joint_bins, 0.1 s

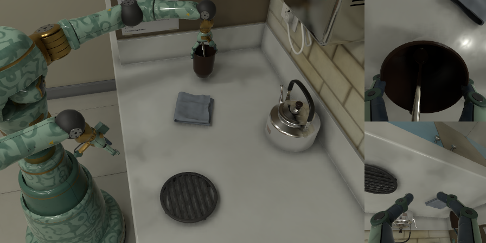R joints 109 36 -97 104 104 -59 -95, 419 0 140, 15 47 -87, -95 31 0, 28, tips 0 -20 97, 0 19 97. L joints 109 67 -104 45 -85 94 -153, 391 528 109, 0 -1 -100, -64 -77 1, 77, tips 0 43 97, 0 -44 97. Torso joints 372. Camera 899 -394 868, -37 57 -73, 84 54 0

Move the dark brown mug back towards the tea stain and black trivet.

129 128 129 128 129 127 128 86 128 128 128 128 128 128 141 122 110 130 137 128 134 190 128 128 128 128 128 128 127
